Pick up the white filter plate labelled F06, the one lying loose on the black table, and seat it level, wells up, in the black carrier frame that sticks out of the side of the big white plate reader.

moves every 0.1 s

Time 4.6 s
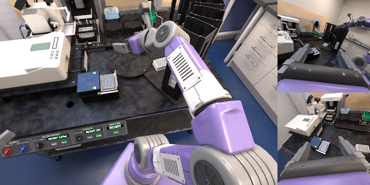C556 R487585363443550566576500565094e535564251 L400597285554507584584492447094e425566194

hold
R501505504500502500500
R502513511500505501500
R503524519499509502500
R504533527499512502500
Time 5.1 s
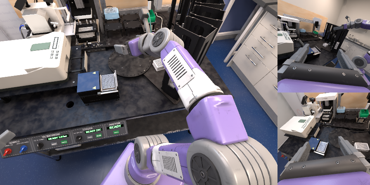C556 R488592369449549571582502558094e534563253 L400597285554507584584492447094e425566194

R505539532499515502500
R507541534498516502500
R508542534498517502500
R509543535498518502500
R510543535498518502500
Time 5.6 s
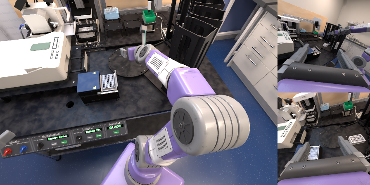C556 R492615388471551581595507530094e528558270 L400597285554507584584492447094e425566194

R511543534498518502500
R513542534498518502500
R514541534498518502500
R515541533498518502500
R516540533497519502500
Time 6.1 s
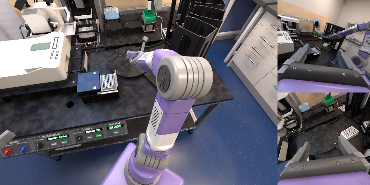C556 R499638406497554584599511496094e523561297 L400597285554507584584492447094e425566194

R517539532496519502500
R518538530496518501500
R518537529496518501500
R519536528496519501500
R521534527496518501500
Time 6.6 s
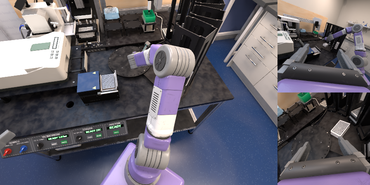C556 R509658422524561576591512461094e525575324 L400597285554507584584492447094e425566194

R522532526496518501500
R523531525496518501500
R523530524495518501500e498537531
R525528523495517501500
R526527522494517501500
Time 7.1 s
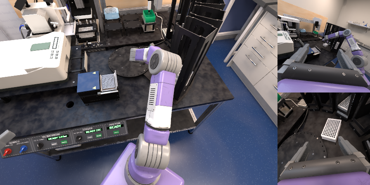C556 R523675435546568557573508432094e523594342 L400597285554507584584492447094e425566194

R525524520494517500500
R525522518495516500500
R523519515495514500500
R520515512496512500500
R513510509498508501500
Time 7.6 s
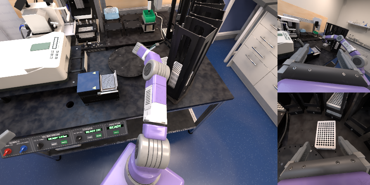C556 R535686443558573536552501415094e518618352 L400597285554507584584492447094e425566194

R508505506499505500500
R504502503
R501501501500501500500
R501500501
hold
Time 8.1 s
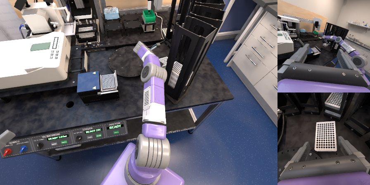C556 R536687444559574533549500413094e516624354 L400597285554507584584492447094e425566194

hold
R501500500
R506504502500499500500
R511510504
R510515503
R505516502
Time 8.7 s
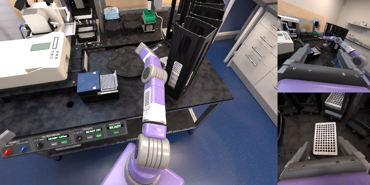C556 R540691445559574534550500413094e517627354 L400597285554507584584492447094e424566194

R503512501
R501509500
R501505500
hold
hold
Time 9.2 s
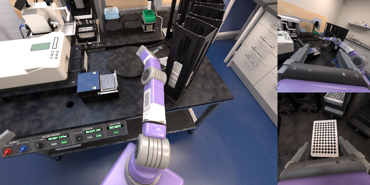C556 R541695446559574534550500413094e517631355 L400597285554507584584492447094e425566194

R500500500500500500480
hold
hold
hold
hold
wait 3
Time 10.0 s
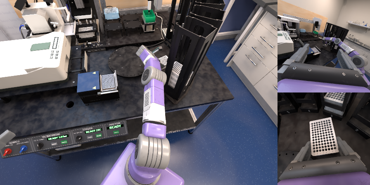C556 R541695446559574534550500414081e517631355 L400597285554507584584492447094e425566194

R499492500
R498483499
R493475497
R487472495
R484476494
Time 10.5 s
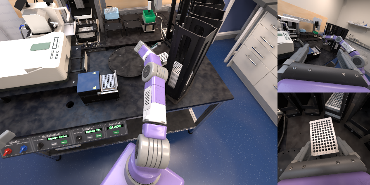C556 R537684444559574534550500414081e517623354 L400597285554507584584492447094e425566194

R484483493
R488489495
R494493497
R497497499
hold
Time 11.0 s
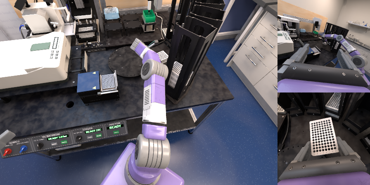C556 R532680442559574534550500413081e516617352 L400597285554507584584492447094e424566194

hold
hold
R491497498500497499500
R480493495500493499500
R467488493500489500500
R458486491500486500500
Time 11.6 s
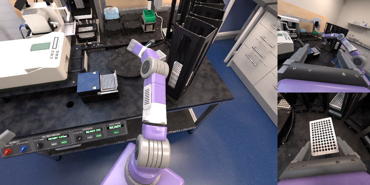C556 R524677440555573540558500419081e516611350 L400597285554507584584492447094e425566194

R452485490500484500500
R449484489500483500500
R449483489500483500500
R449484488500484500500
R449484489500484500500
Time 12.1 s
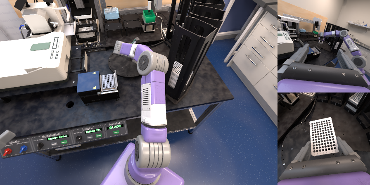C556 R497669435541573555581500441081e512598345 L400597285554507584584492447094e425566194

R449484489499483500500
R448484488499483500500
R449484488500483500500
R449484488500483500500
R449484488500483500500e493496497
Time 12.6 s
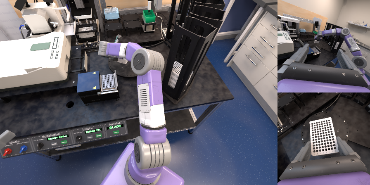C556 R468660428522573564595499469081e507592341 L400597285554507584584492447094e425566194

R448483488500483501500
R449484488500483501500
R448484487500484500500
R448486487500485500500
R448488488500486500500
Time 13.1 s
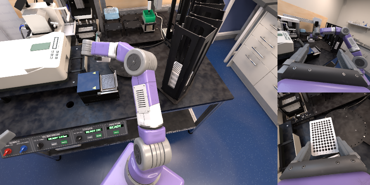C556 R440651421501574568600499500081e500592340 L400597285554507584584492447094e425566194

R449490489500488500500
R450492489501490500500
R450495490501492501500
R451498491500495501500
R452502493500498500500
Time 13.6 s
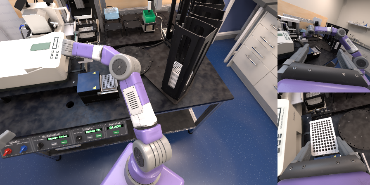C556 R412648416489574567599500517081e484599340 L400597285554507584584492447094e424566194

R454506494
R458511496
R471517500
R485522504
R495518505
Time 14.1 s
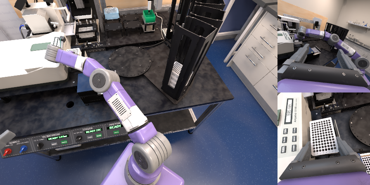C556 R394656415489574567599499517081e465613336 L400597285554507584584492447094e425566194

R498511503
R500504502
R500501500
hold
hold
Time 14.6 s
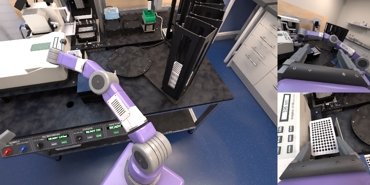C556 R394659415489574567599499517081e464615336 L400597285554507584584492447094e424566194

hold
R501504499500499500500
R502509498
R502510499500499500500
R501508499
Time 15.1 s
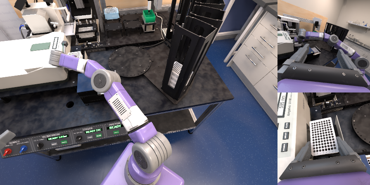C556 R394662415488574567598500518081e466615338 L400597285554507584584492447094e424566194

R500507499
R500506499
R500505500
R500504500
R500503500
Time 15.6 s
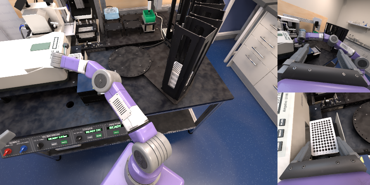C556 R394665415488574567598500518081e466616338 L400597285554507584584492447094e425566194

R500501500
hold
hold
hold
R500501500500500500514
R500501500500500500508
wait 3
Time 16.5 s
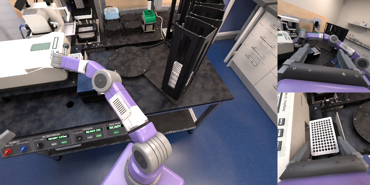C556 R394665415488574566598500518089e466616338 L400597285554507584584492447094e425566194

hold
R500494499
R501485498
R502475495
R503467492
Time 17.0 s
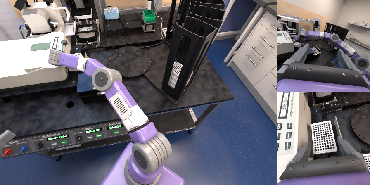C556 R395657413488574567598500518089e467612338 L400597285554507584584492447094e425566194

R506464485500500500504
R510466476
R513471473
R512478475
R508486480
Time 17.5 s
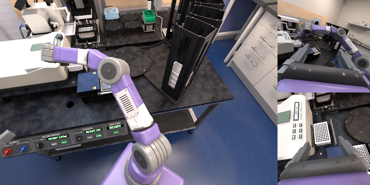C556 R400642401488573567598500519093e477597335 L400597285554507584584492447094e424566194

R505492487
R503496493
hold
hold
hold
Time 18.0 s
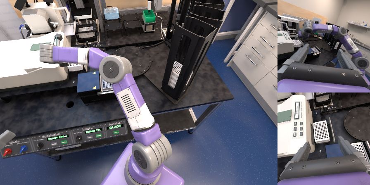C556 R401640398488574567598500518093e479593334 L400597285554507584584492447094e425566194

hold
hold
hold
hold
hold
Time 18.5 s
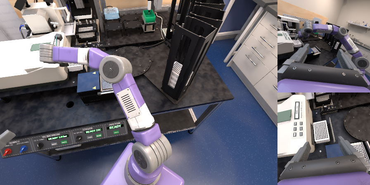C556 R401640398488574567598500518093e479593334 L400597285554507584584492447094e425566194

done
